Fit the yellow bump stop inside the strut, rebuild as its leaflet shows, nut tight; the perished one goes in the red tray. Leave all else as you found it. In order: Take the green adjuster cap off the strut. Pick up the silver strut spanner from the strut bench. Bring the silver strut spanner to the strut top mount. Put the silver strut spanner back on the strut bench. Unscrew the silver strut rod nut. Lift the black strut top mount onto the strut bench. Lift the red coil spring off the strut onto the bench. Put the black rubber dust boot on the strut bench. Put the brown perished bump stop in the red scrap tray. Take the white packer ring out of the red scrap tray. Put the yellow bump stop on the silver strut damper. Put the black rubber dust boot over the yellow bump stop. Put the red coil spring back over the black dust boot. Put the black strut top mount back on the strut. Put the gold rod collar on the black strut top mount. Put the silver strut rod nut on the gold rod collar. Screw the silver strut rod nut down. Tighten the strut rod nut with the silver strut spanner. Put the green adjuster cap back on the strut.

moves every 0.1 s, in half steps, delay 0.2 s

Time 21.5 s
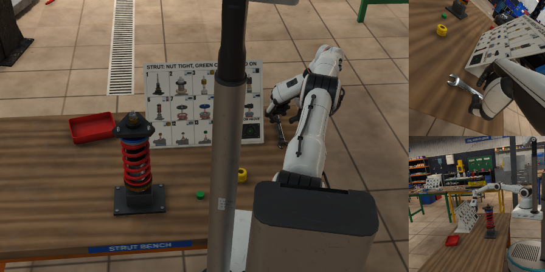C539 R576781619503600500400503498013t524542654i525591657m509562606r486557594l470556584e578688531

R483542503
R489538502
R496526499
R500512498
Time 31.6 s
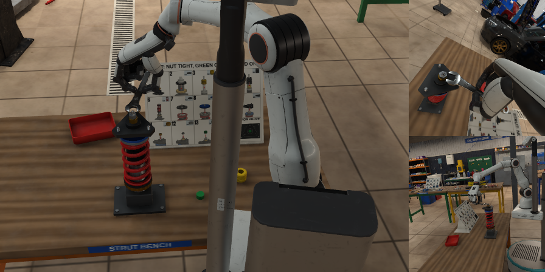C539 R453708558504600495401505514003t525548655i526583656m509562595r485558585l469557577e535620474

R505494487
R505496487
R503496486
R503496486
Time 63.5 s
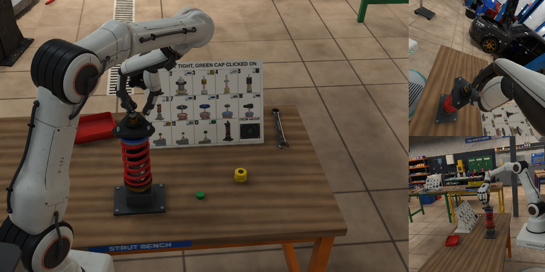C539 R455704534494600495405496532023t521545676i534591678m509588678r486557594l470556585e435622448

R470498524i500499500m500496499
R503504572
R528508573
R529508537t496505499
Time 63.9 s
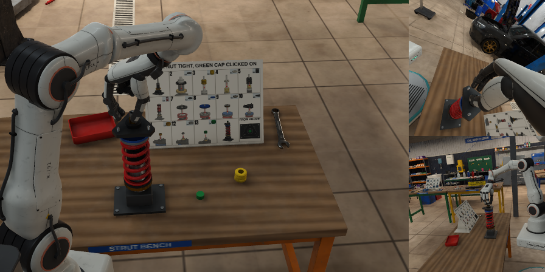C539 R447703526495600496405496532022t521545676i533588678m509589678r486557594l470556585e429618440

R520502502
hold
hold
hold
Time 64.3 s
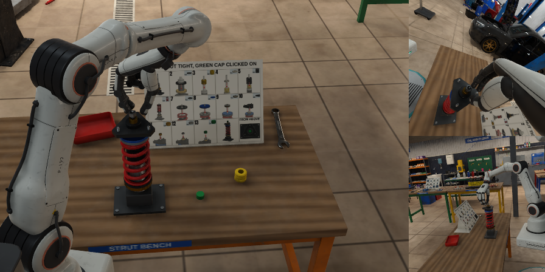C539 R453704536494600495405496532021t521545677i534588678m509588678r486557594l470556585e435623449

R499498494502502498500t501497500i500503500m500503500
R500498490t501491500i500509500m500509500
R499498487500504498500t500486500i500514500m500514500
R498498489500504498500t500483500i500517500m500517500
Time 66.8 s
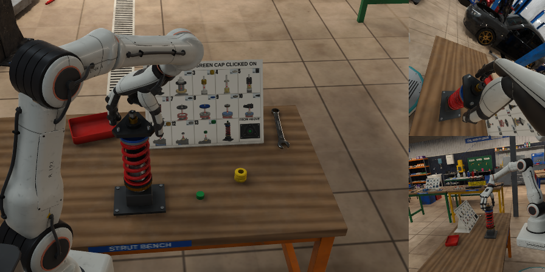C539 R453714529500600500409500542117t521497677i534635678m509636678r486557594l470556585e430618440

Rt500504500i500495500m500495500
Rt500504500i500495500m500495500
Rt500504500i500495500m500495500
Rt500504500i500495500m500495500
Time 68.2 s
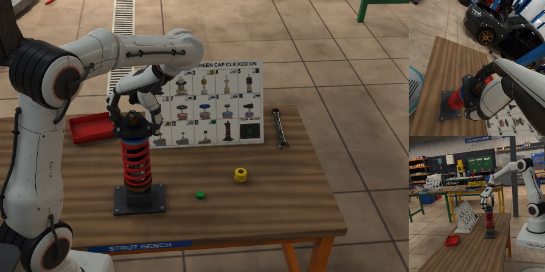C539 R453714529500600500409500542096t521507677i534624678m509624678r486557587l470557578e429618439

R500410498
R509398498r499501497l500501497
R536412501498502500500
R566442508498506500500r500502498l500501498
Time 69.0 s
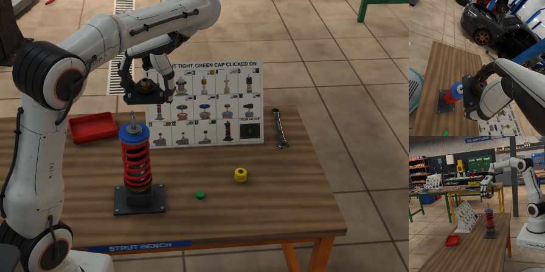C539 R465687530500600500411500545096t522507677i534624678m509624678r486560580l469559572e433619440

R574570509500508498500
R570580508500508498500
R560586508500506498500
R552590507
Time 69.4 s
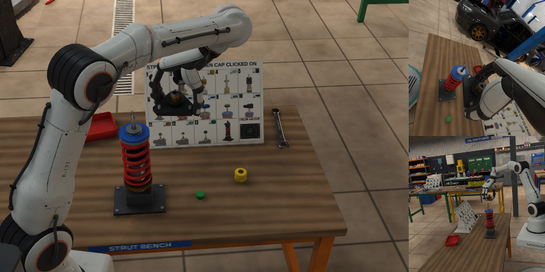C539 R484701533499600499414500551096t522507677i534624678m509624678r485561579l469559572e444625448

R542594503502504498500
R537600499
R529602500503504496500
R522602503
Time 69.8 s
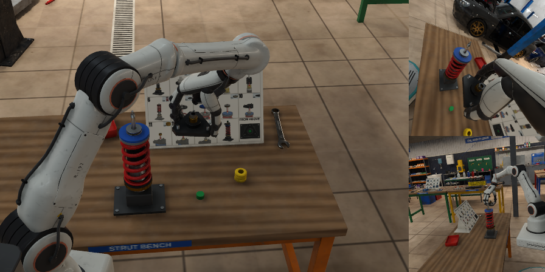C539 R496720535499600499416500554096t522507677i534624678m509624678r485561579l469559572e454632454

R516602499
R513602499502502498500
R508604500
R506604499
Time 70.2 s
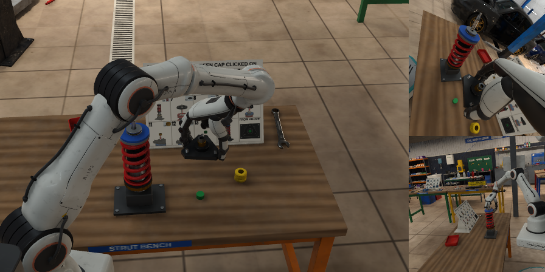C539 R501743536500600499417500555096t522507677i534624678m509624678r485561579l469559572e461640459

R502602498
R500598498
R498584498
R496568497
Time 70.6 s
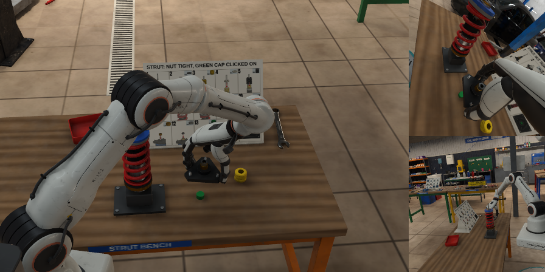C539 R503766536500600499417500556096t522507677i534624678m509624678r485561579l469559572e467649464

R496546499
R496530499t501534497
R496514499
hold
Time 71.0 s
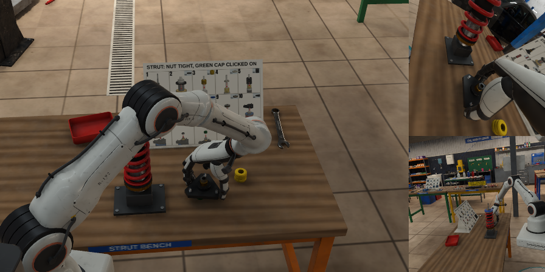C539 R503781536500600499417500556096t522507677i534624678m509624678r485561579l469559572e471656467

hold
R498500498
R498496498
hold
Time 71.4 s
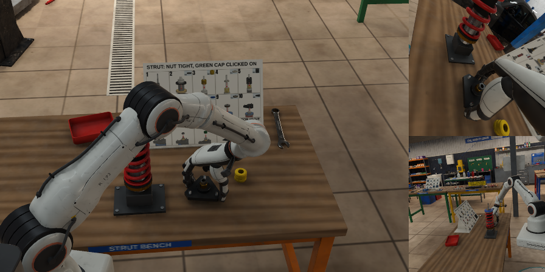C539 R503783536500600500417500556096t521507677i534624678m509624678r485561579l469559572e472657467

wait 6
Rt501532498i499484499m499484498
Rt500515500i500492500m500492499
Rt500499500i500501500m501500500
Rm500501500
Rt500499500i500502500m500502500
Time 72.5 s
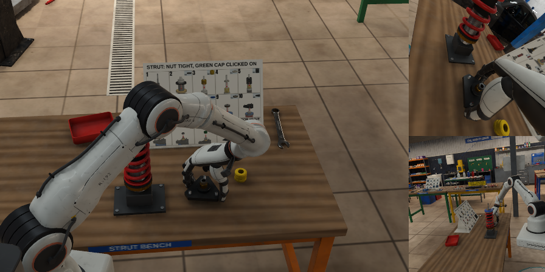C539 R503783536500600500417500556097t521506677i534624678m509625678r485561579l469559572e471657467

Rt500499500i500502500m500502500
Rt500498500i500503500m500503500
Rt500492500i500509500m500509500r500499502l500499502
Rt500493500r500497509l501497508
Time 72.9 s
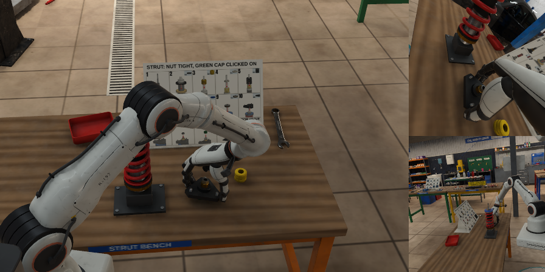C539 R503783536500600500417500556102t521504677i534627678m509627678r485561579l469559572e471657467

Rt500496500i500505500r500498506l501498505
Rr501496506l501498508
Rr501497505l501499506
hold
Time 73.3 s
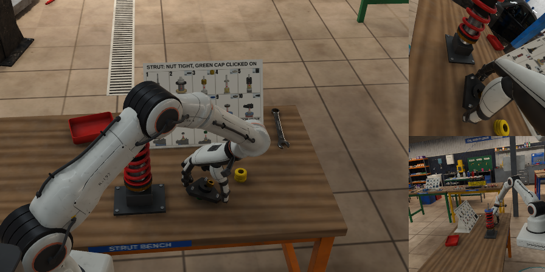C539 R503783536500600500417500556117t521497677i534635678m509635678r485558586l469557578e471657467

Rr500500503
Rr500501502l500500501
hold
Rr499501502
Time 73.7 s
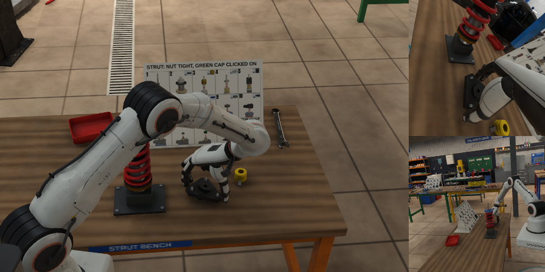C539 R503783536500600500417500556117t521497677i534635678m509636678r486556591l470556584e471657467

hold
R498488498
R496472497
R498446500
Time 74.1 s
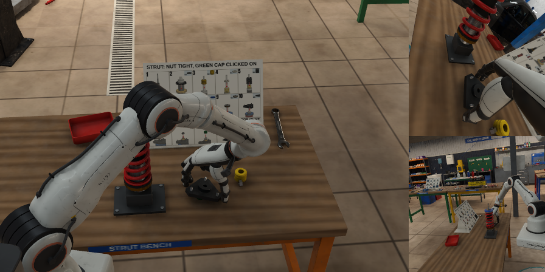C539 R503783536500600500417500556117t521497677i534635678m509636678r486557593l469556585e471657467

R502422502
R500406502
R494398501498500500500
R488392500
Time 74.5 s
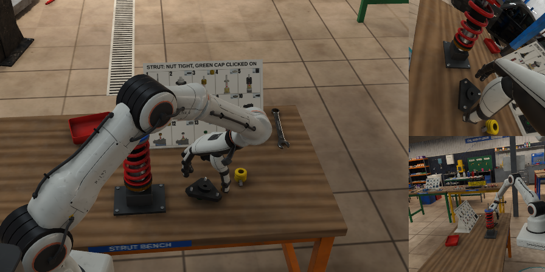C539 R503770536501600501417500556117t521497677i534635678m509636678r486557594l469556585e469651465

R484392499498502502500
R480394498496502501500
R472394496496502501500t500501500m500499500
R465398493496502501500
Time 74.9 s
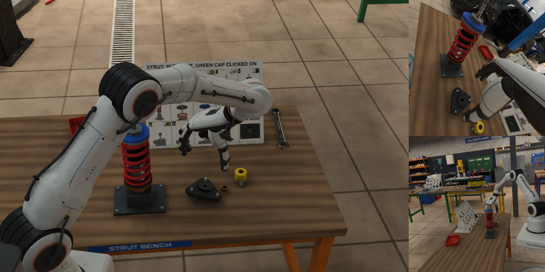C539 R501747536501600500418501557117t521497677i534635678m509636678r486557594l469556585e462641460

R459402491494502501500t500509501i499496500m499496500r500501498l501500499
R448402493494504499500t500503500i500498500m500497500r500501500l501500500
R438408493492504498500t500507501i500497500m500496500l501500499
R426416493492504500500t501516501i500492501m500491500r500501497l500501497
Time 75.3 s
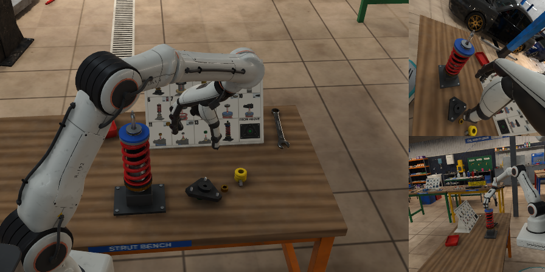C539 R493726535502600497419503558110t521502677i534633678m509633678r486557593l470556584e453632454

R418430491492506500500t500498500i500499500m500501500r500500501l500500501
R408444489490506498500i500502500m500503500
R400456487488506498500l500499502
R394476488490506500500t500496499
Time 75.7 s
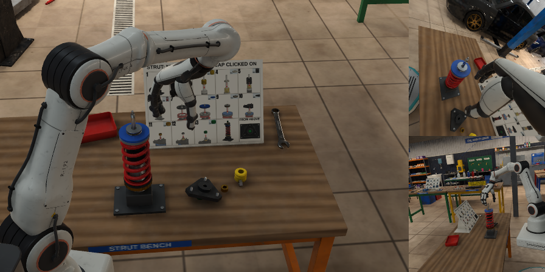C539 R477709533503600492421508561099t521508678i534629679m509629678r486557592l470556584e440623447

R396498489490506500500
R414534490492506500500l501500500
R451570492496504501500
R477590493
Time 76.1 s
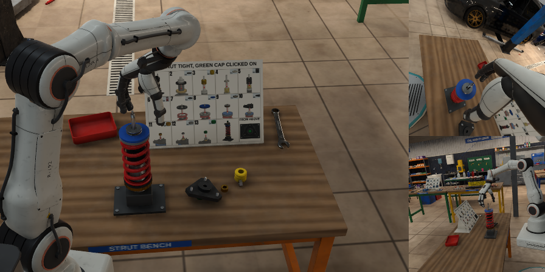C539 R455706531505598484425515564110t521501677i534632678m509632678r486557594l469555585e428618439

R495586497
R502568498
R502550498502500500500
R500530498
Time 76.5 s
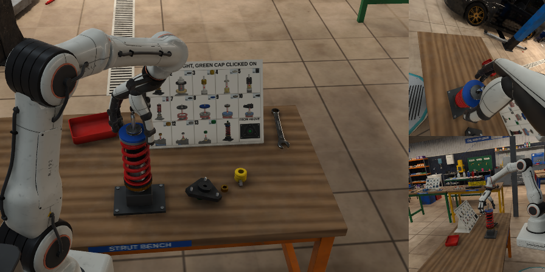C539 R451724530504598481425516565110t521501677i534632678m509632678r486557594l470555585e427618441

hold
hold
Rt500501500i500501500m500499500
Rt500505500i500497500m500495500
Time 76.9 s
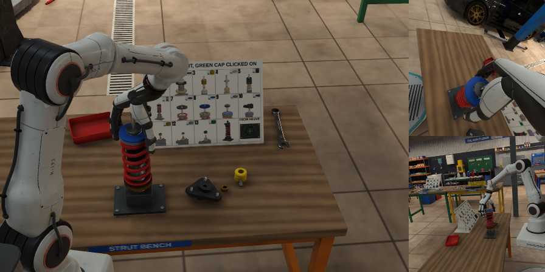C539 R451729530504598482425515565110t521501677i534632678m509632678r486557594l470555585e429619443

hold
Rt500505500m500495500
Rt500505500i500497500m500495500
Rt500505500i500497500m500495500
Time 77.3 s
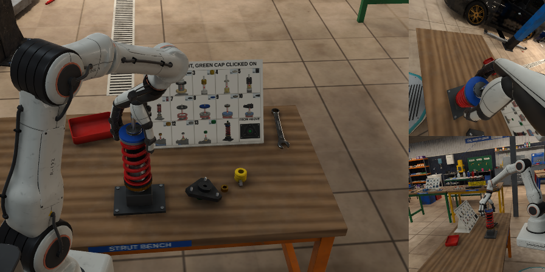C539 R451729530504598482425515565102t521505677i534630678m509628678r486557594l470555585e429619443

Rt500505500i500497500m500495500
Rt500505500i500497500m500495500
Rt500504500i500497500m500495500
Rt500504500i500497500m500495500
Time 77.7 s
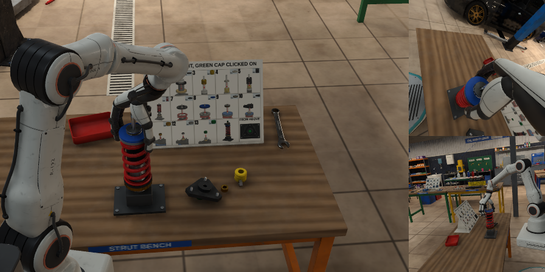C539 R451729530504598482425515565092t521511677i534626678m509622678r486557594l470555585e429619443

Rt500504500i500496500m500495500
Rt500504500m500495500
Rt500504500i500496500m500495500
Rt500499500i500496500m500495500
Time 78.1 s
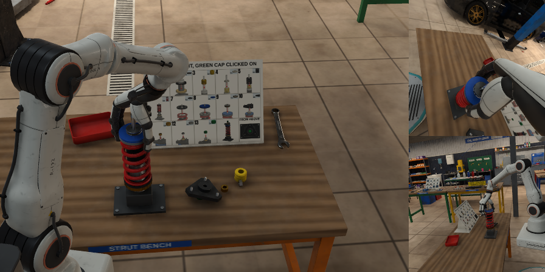C539 R451729530504598482425515565081t521516677i534622678m509615678r486557594l470555585e429619443

Ri500496500m500500499
Ri500496500m500501500
Ri500495500
hold
Ri500495500
Rt500502500i500499500m500499500
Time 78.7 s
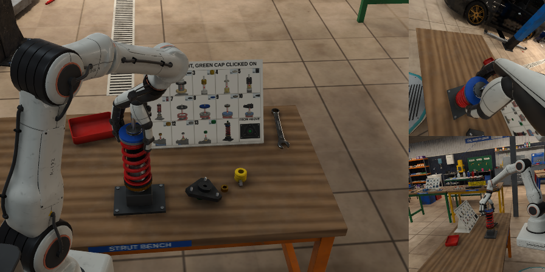C539 R451729530504598482425515565079t521515677i534616678m509614678r486557594l470555585e429619443

Rt500513499i499494499m500494498r500500497l500500498
Rt501524497i499489498m500489497r500500496l501500496
Rt502530496i499485498m500486497r500500496
Rt502528496r500500496l501501496
Rt502529496i499484498m499484497r500500496l501501496
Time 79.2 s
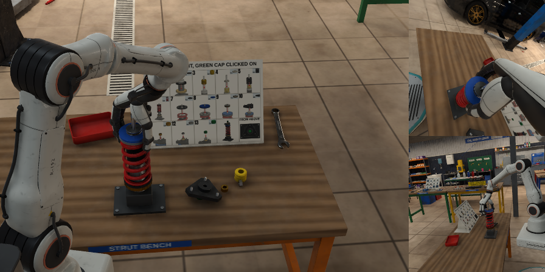C539 R451729530504598482425515565072t521519676i534612678m509613677r486557591l470556582e429619443

Ri498484498r500501496
Rr500501496l500501497
Rr500501496l500501497
hold
